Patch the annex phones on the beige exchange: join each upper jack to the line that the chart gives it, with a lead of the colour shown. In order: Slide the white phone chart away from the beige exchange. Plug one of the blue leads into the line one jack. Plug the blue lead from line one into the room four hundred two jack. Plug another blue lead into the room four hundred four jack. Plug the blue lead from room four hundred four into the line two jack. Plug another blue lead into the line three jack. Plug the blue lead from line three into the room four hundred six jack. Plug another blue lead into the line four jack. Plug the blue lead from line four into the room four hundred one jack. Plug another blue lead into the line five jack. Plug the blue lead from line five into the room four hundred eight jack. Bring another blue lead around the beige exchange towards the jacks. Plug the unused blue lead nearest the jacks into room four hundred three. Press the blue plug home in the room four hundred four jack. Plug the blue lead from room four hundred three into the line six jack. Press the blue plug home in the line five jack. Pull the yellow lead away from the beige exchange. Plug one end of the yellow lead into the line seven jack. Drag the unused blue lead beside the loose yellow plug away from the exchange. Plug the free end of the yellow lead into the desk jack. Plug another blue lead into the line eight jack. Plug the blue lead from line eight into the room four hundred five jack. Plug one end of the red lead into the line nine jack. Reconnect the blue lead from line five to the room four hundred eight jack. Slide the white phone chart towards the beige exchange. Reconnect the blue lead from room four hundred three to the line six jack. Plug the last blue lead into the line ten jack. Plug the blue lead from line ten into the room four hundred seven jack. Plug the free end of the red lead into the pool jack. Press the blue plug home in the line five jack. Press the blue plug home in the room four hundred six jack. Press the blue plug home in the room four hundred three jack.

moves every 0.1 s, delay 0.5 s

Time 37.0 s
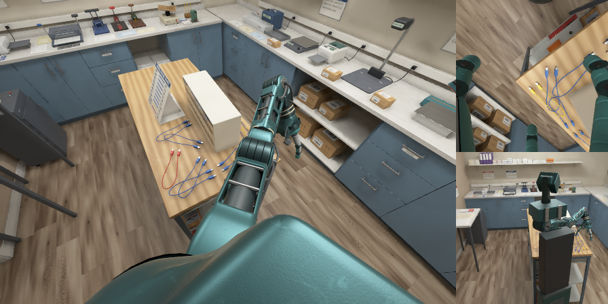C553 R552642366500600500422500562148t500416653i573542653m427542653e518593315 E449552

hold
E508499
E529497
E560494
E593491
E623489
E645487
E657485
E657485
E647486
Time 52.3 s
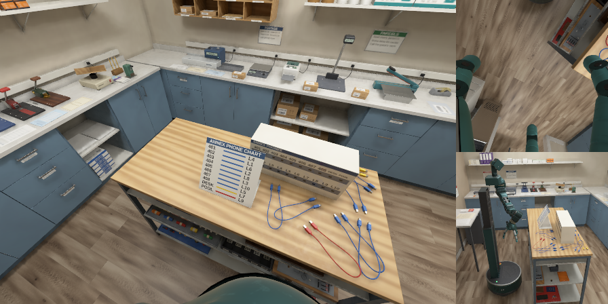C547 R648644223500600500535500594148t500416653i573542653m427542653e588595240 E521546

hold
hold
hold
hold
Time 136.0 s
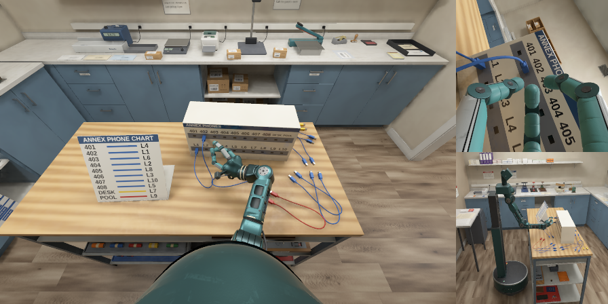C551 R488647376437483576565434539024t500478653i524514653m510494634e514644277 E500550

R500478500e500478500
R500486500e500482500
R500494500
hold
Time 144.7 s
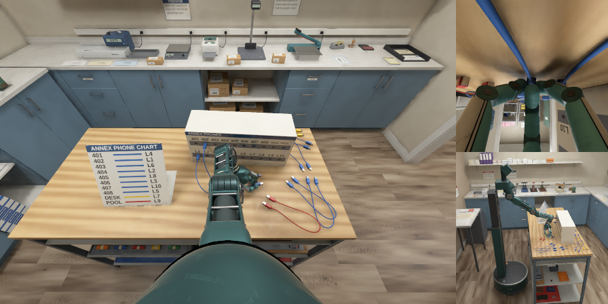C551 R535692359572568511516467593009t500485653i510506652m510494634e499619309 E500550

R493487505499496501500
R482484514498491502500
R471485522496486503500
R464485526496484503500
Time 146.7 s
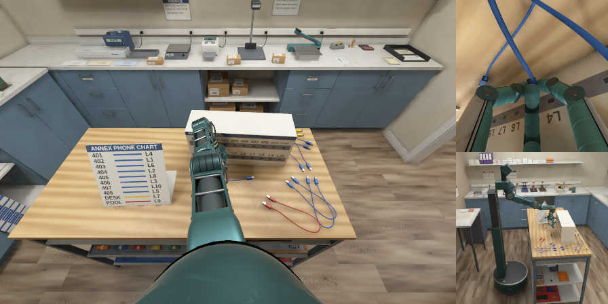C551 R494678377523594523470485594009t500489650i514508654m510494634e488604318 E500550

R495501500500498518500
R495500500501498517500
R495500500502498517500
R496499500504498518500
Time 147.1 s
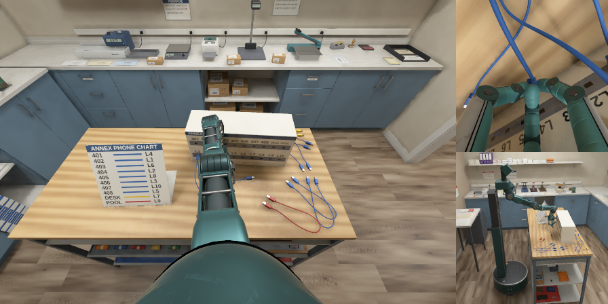C551 R490679376498598519469482593009t500489650i514508654m510494634e493605318 E500550

R497499500504499518500
R497499500505499517500
R497498501506499517500
R498499500507499517500
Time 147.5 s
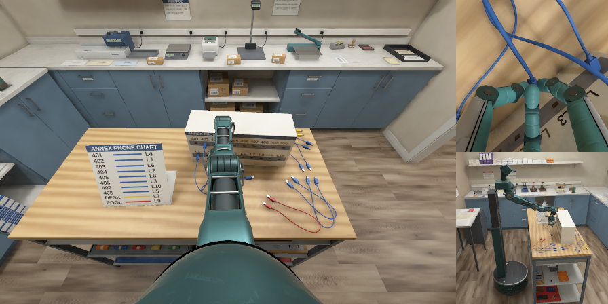C551 R486679376473595518472475593009t500490650i514508654m510494634e499607317 E500550

R497498500507500516500
R497497500508500516500
R498497500509500516500
R498498500510501515500
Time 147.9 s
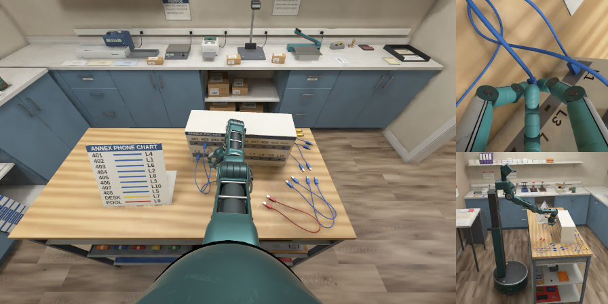C551 R484678377450584522478463590009t500490650i514508654m510494634e506611315 E500550

R498498500510502514500
R498499500510503514500
R499499500511504514500
R500501499511505514500
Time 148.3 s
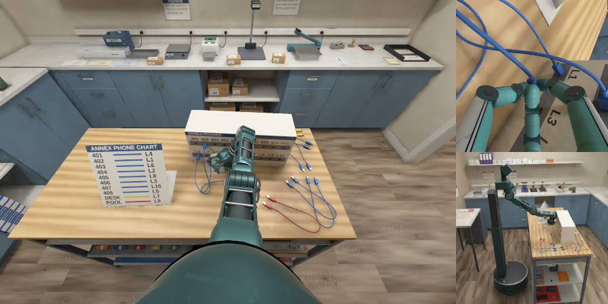C551 R482677377432568529487451586009t500490650i514508654m510494634e511617311 E500550

R500501498512505513500
R501502498512506512500
R501503499511508511500
R502505498511509511500
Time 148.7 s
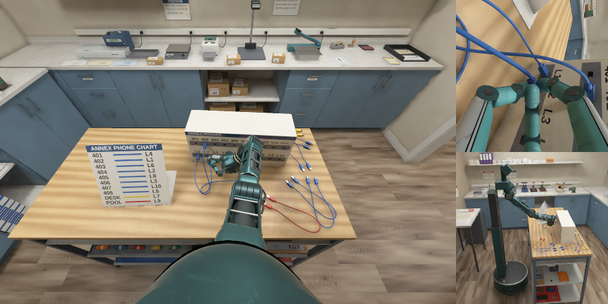C551 R481676377421547539501438578009t500490650i514508655m510494634e515623305 E500550

R503506497511510510500
R505508496511511509500
R507509495510512508500
R509511494509513507500
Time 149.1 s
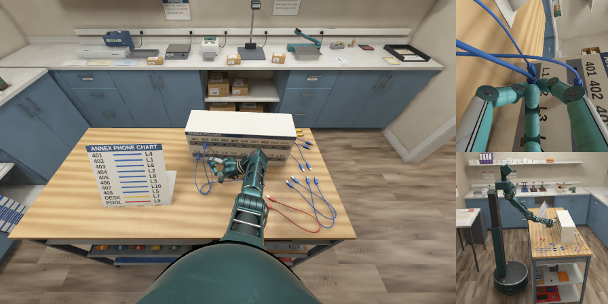C551 R481675377417525551519428566009t500490650i514508655m510494634e517630298 E500550

R507512494508514506500
R491511500506510504500
R475508507503505502500
R473505510501502501500
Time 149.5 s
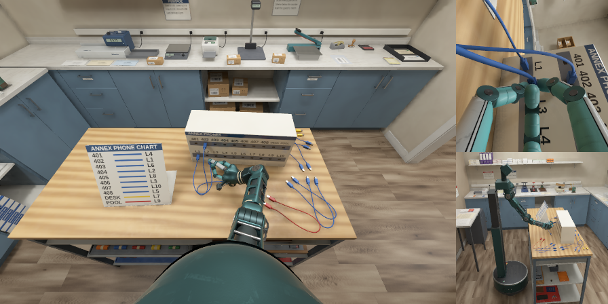C551 R482677377423504564538423551009t500490650i514508655m510494634e516637290 E500550

R481504507
R491502504
R497500501
hold
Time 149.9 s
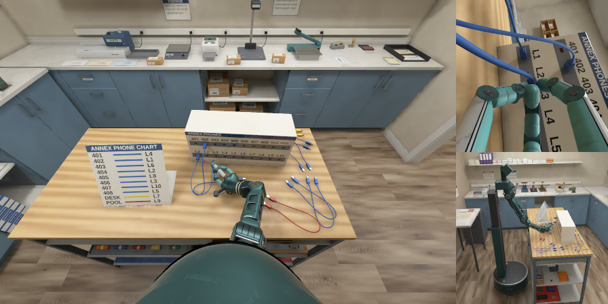C551 R484681375436490576552422534009t500490650i514508655m510494634e514642282 E500550

hold
hold
hold
R500499500
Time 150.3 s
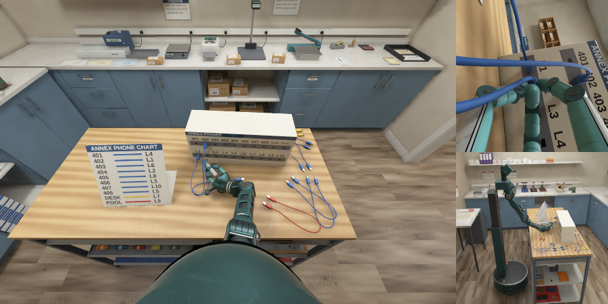C551 R476683378437489577554422532009t500490650i514508655m510494634e511641284 E500550

hold
Re498511493
Re498519489
Re497524488
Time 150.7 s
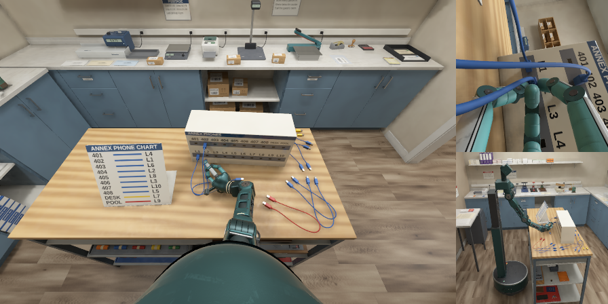C551 R476683378437489577554422532009t500490650i514508655m510494634e511641284 E500550

Re498523489
Re498523490
Re498522492
Re499519494
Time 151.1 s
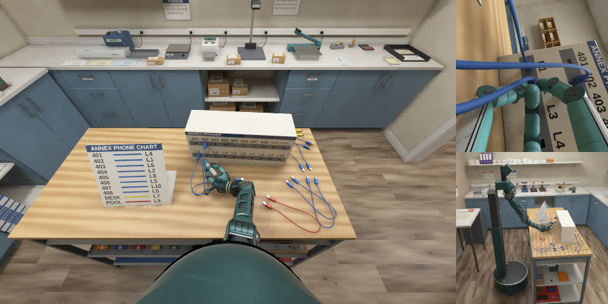C551 R476682378437489577554422532009t500490650i514508655m510494634e510641283 E500550

Re499515496
R500501500
hold
R500500500
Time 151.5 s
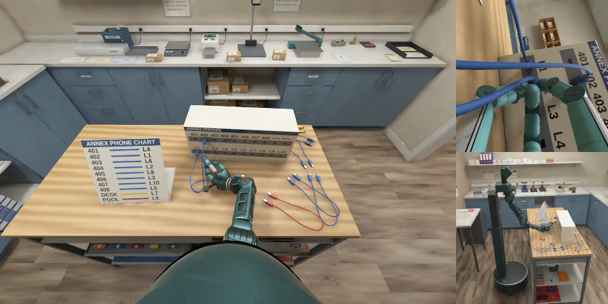C551 R476674378437489577553422533009t500490650i514508655m510494634e510644279 E500550

hold
hold
Rt500496502i483490490
Rt500496500
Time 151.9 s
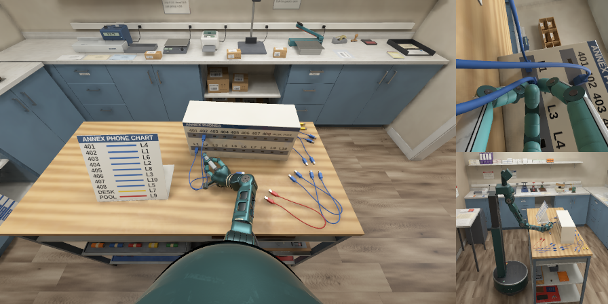C551 R476669378437489577554422533009t500490650i514508655m510494634e509645277 E500550

Rt500496499
Rt500504496
Rt500513492i488493492
Rt500521489i488493492
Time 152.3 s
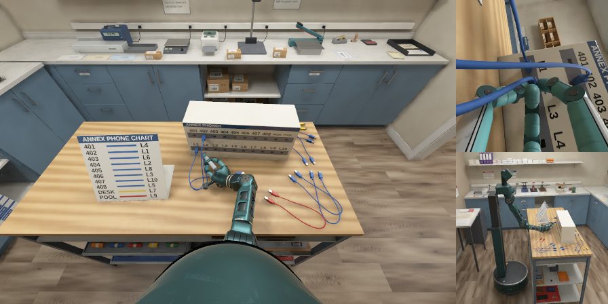C551 R476669378437489577554422533009t500490650i514508655m510494634e509645277 E500550

Rt500525488i487492491
hold
hold
hold
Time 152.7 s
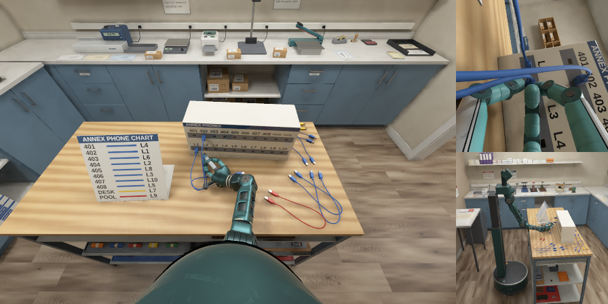C551 R476669378437489577554422533010t500480651i507504651m510494634e509645277 E500550

hold
hold
R505498498
R512495495
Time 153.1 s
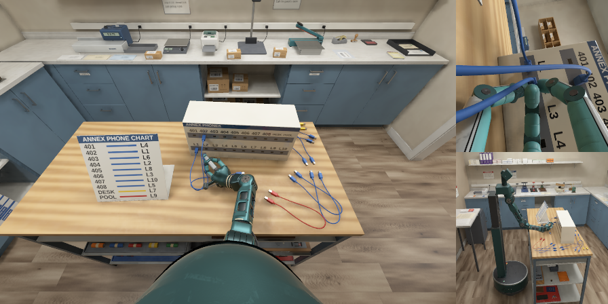C551 R476669378437489577554422533009t500489649i514508654m510494634e509645277 E500550

R520490493
R525487492501501501500
R527484493503501502500
R526481495504501502500
R524478498504502502500
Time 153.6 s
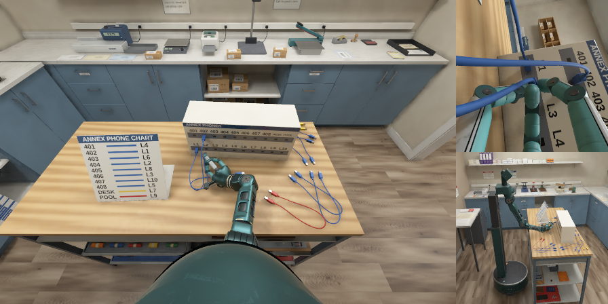C551 R477669378437489577554422532009t500490649i514508654m510494634e510645277 E500550

R522476500505502503500
R519475502507503505500
R517474505509503505500
R512480505507503504500
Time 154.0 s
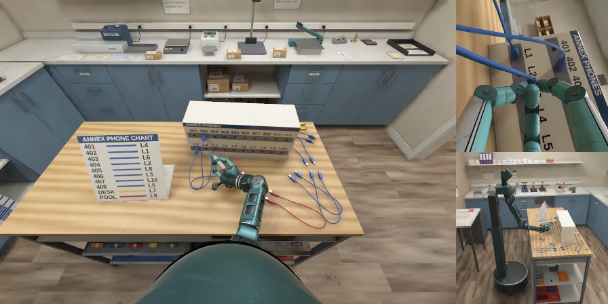C551 R487663375438486577555422530009t500490649i514508654m510494634e512646274 E500550

R507487504505502503500
R502494502
hold
hold
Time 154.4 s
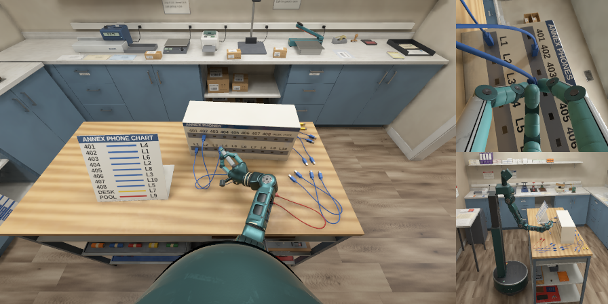C551 R496653375442477578560423522009t500490649i514508654m510494634e515646273 E500550

hold
hold
hold
R500500504499499502500
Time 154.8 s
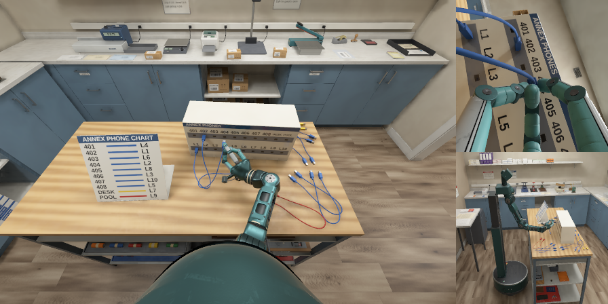C551 R499648377444470578563424516009t500490649i514508654m510494634e516645274 E500550

R500500509497497503500
R501499512497496504500
R501499511497497504500
R500500507
R500500502
hold
